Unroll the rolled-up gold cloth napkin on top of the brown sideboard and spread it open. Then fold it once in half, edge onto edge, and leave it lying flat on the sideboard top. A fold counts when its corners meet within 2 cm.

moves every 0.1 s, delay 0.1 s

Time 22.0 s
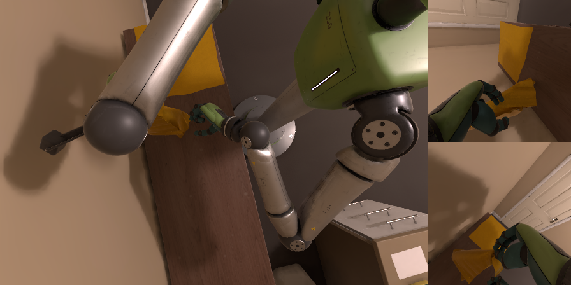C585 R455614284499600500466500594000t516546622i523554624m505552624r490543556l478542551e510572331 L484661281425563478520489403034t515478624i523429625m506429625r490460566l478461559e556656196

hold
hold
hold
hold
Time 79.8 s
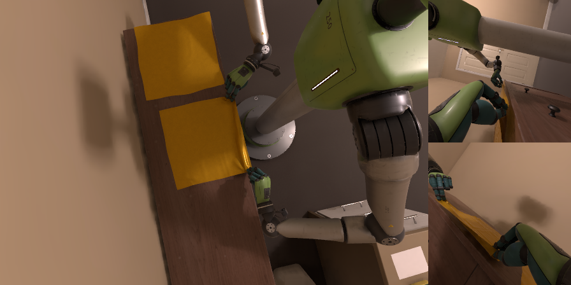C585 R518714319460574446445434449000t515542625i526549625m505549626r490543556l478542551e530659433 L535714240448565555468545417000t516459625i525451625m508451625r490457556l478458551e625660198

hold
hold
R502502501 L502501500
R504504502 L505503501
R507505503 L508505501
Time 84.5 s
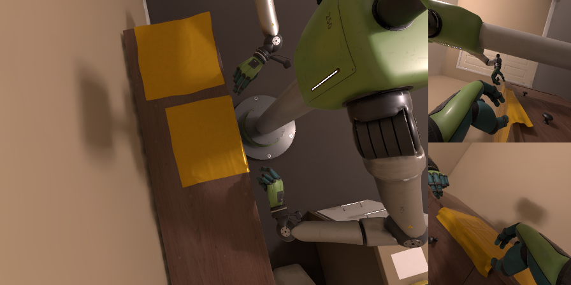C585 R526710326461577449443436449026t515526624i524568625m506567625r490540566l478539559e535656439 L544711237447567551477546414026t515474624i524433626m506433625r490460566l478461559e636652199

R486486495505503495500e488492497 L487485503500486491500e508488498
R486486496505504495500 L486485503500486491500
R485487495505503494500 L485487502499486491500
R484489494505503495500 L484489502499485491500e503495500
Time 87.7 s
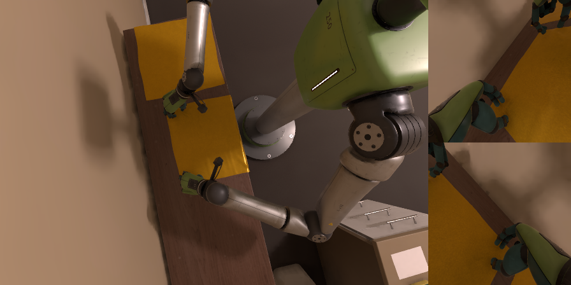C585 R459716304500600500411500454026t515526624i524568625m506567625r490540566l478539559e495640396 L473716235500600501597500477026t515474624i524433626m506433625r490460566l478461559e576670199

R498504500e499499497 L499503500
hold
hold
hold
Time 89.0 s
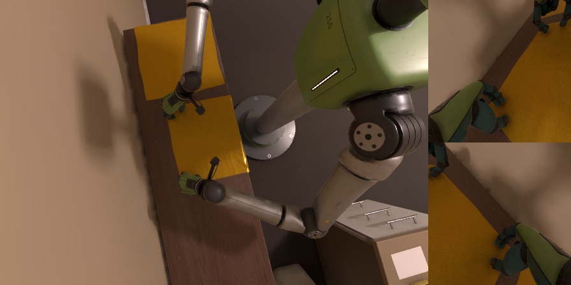C585 R458719304500600500411500454026t515526624i524568625m506567625r490540566l478539559e495641395 L472719235500600500598500478026t515474624i524433625m506433625r490460566l478461559e576670200

R500501500
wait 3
Li500498500
R500501500
R500502500
R500502500
R500503500
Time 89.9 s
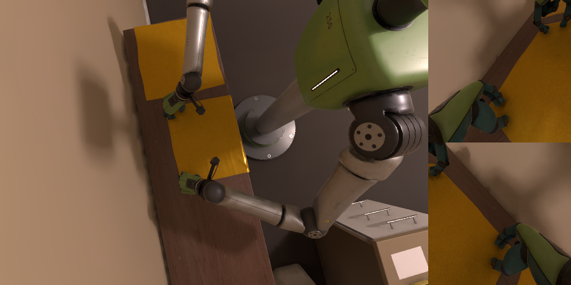C585 R458719304500600500411500454026t515526624i524568625m506567625r490540566l478539559e495641395 L472719235500600500598500478026t515474624i524433625m506433625r490460566l478461559e576670200

hold
Li500498501
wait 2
R499502500
R496502499t501501500 L497502499
R493502498 L493502498i500498501
R489502498 L490502498
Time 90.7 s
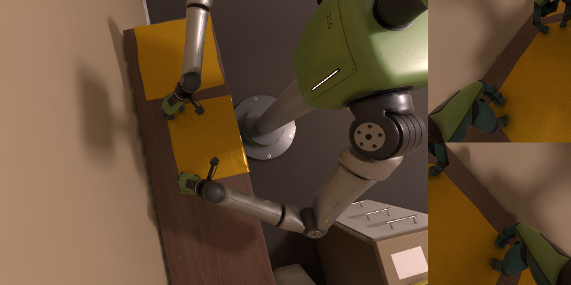C585 R456719303500600500411500454027t515526624i524568625m506567625r490540566l478539559e495641395 L470718235500600500598500478025t515474624i524434625m506433625r490460566l478461559e575670200

R486502498 L488502497
R485502497 L486503496
R485502497 L486503496
R486502497t500502500 L487502497i500496500
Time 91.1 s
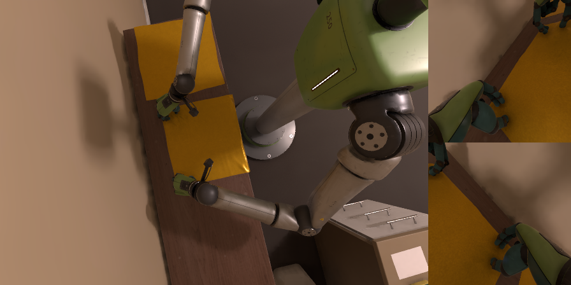C585 R450719302500600500411500454027t516526624i524568625m506567625r490540566l478539559e494641392 L465718234500600500598500478025t515474624i523434625m506433625r490460566l478461559e570671202

R488502498 L488502497
R490502499 L490502498i500496501
R493502499 L494502499
Rt499501500 L497502499
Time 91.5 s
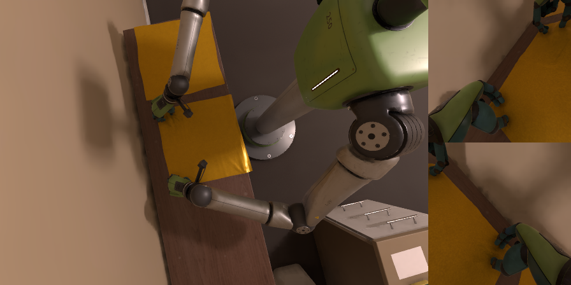C585 R446719301500600500411500454026t516527625i524568625m506567625r490540566l478539559e493641390 L461718233500600500598500478026t515474624i523433625m506433625r490460566l478461559e566671203

hold
Li501496500
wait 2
R502502501 Li501497501
R504502502 Li501498501
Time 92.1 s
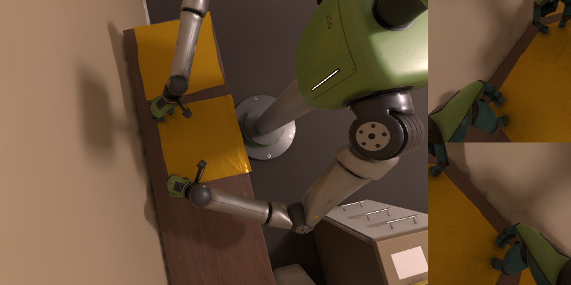C585 R446719301500600500411500454025t515528624i524568625m506567625r490540566l478539559e493641390 L461719233500600500598500478026t515474624i524432625m506433625r490460566l478461559e566671203

R505503502t500499500
R504502501
R503502501t500497500
Rt500496500 Li500498501
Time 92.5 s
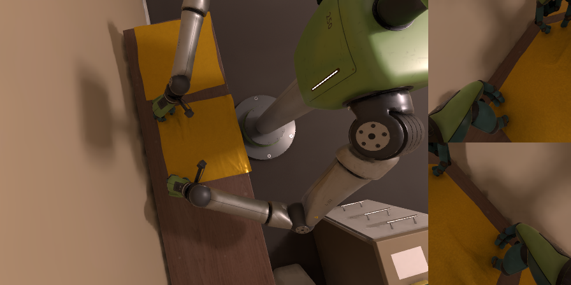C585 R448719302500600500411500454024t515529624i524568625m506567625r490540566l478539559e494641391 L461718233500600500598500478026t515474624i524432625m506433625r490460566l478461559e566671203

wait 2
Rt500497501 Li500498500
R501500500t501497501 L501500500
R503490501t501496501 L503491501
R507479502 L507479501501499500500i500499500
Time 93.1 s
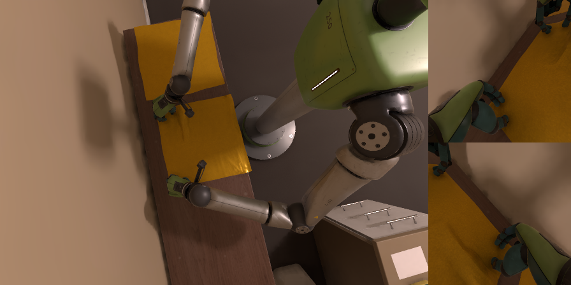C585 R449718302500600500411500454027t515525624i524568625m506567625r490540566l478539559e494640391 L462717233500600500598500478027t515474624i524431626m506433625r490460566l478461559e566670203

R515470505499500502500t500501500 L516469503501499502500i500502500
R524469507497499504500e502488524 L526469504500499504500m500499500
R534480512495498507500e508497532 L536480505501498509500
R542492516493496511500m500501500e516511537 L545492505501498514500t500501500
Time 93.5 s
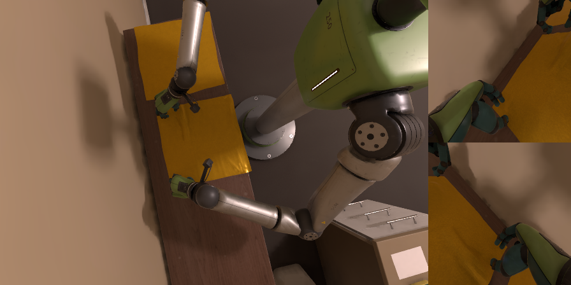C585 R456707304495600497412494453027t515525625i524568625m506567625r490540566l478539559e495637402 L470706234495600501598505480026t515474624i524432626m506433625r490460566l478461559e578667196

R545498516492496512500e521519537 L548498506501498515500
R545500517491496512500e524521535 L549499507502498515500i500499499
R543501516491496511500e526520532 L547500506502497514500i500499500e563488499
R543501516492496511500t500499500i500501500e528520529 L547500506502497514500i500499500e560484503
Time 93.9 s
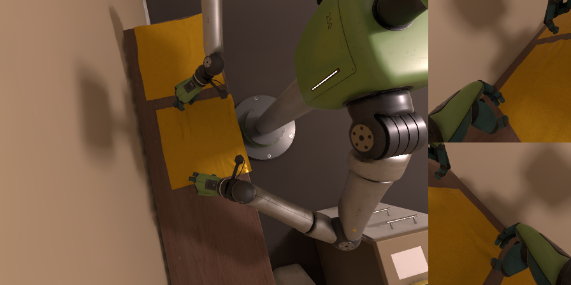C585 R475705311478596483418472450027t515526624i524568625m506568625r490540566l478539559e506645417 L490704236472596503595528484028t515475624i524432625m506432625r490460566l478461559e606662193

R541501515492496511500e528519526 L545501507502498514500e560489512
R542502515492496512500m500501500e530518525 L546502507502498514500m500499500
R542502516492496512500e531517524 L546501506501498514500
R544502516492496512500e533515523 L549502505501497514500
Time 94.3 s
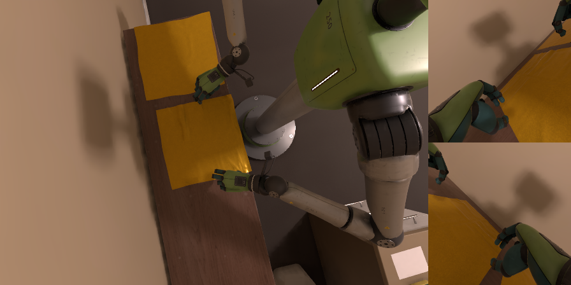C585 R492704317463588471427453450028t515525624i524569625m506569625r490540566l478539559e519653428 L509704239453588505587548489028t515475624i524432626m506432625r490460566l478461559e635661204

R544502517492496512500e533513521 L550502506501497514500
R544503517492495512500i500501500e532511519 L550503506501497514500t500501500i500499500
R543509516491495512500e529511515 L549509506502497515500
R541515514491496512500e525513508 L546516506502497514500
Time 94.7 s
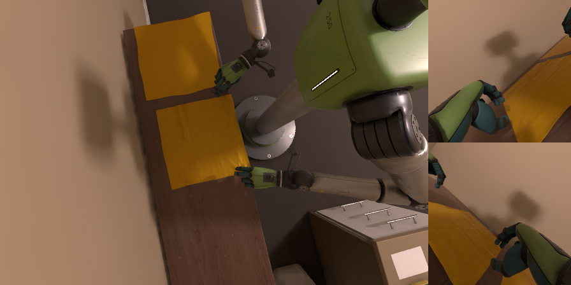C585 R511704323450575458441434454029t515525624i524569625m506569625r490540566l478539559e532658436 L530703242435575505575566494029t515475624i524431626m506431625r490460566l478461559e662658237

R532522510493496510500e517514501 L534522505501498511500
R520527506496497507500e509514495 L521527503501499508500
R511525503497498504500 L512525502501499506500
R507518502498499503500 L507518502501499503500
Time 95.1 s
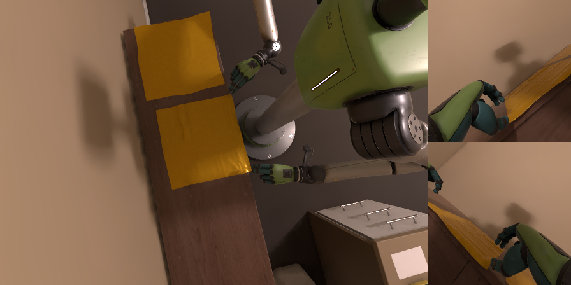C585 R522713327443564448452423458029t515525624i524570625m506569625r490540566l478539559e537663435 L542712243423564504564577497030t515475624i524431626m506431625r490460566l478461559e665660255

R504510501 L504510501
L502505500500500500500
L500501500
hold
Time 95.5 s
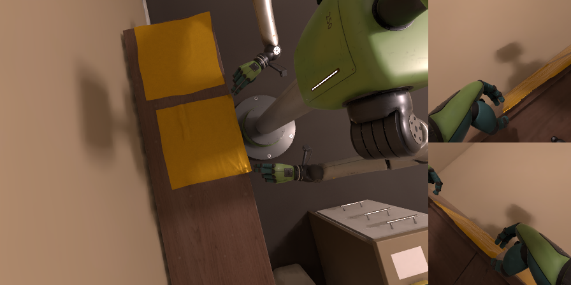C585 R524716327442562447454421459029t515525624i524570625m506569625r490540566l478539559e538665434 L544716244422562504562578498030t515475624i524431626m506431625r490460566l478461559e665661257

hold
R499503499 L499502500
R498507499 L497505499
R496510498 L495508499
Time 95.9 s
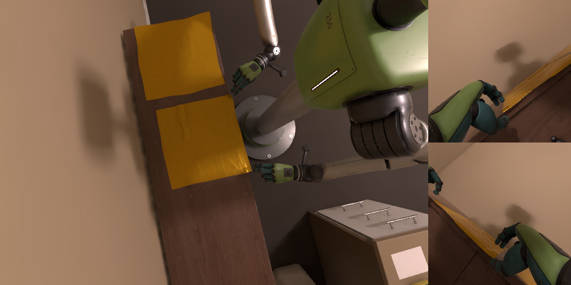C585 R523718327442562447454421459029t515525624i524570625m506569625r490540566l478539559e538665433 L543717244422562504562578498030t515475624i524431626m506431625r490460566l478461559e664662256

R493511496 L493509499
R491509494 L490507499
R489505493 L487505499
R490502494 L488503499
